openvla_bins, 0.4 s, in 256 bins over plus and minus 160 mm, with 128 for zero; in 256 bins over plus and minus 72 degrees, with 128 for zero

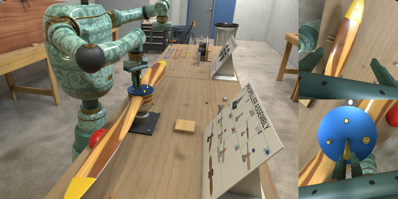R -60 -74 1005, 0 90 44, -75 29 -59, 12. L 76 -351 1307, 0 90 44, 99 6 -10, 110. Base. Camera 1433, 0 -90 -44

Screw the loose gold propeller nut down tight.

129 128 128 128 203 165 63 128 128 128 128 128 128 255 128 128 128
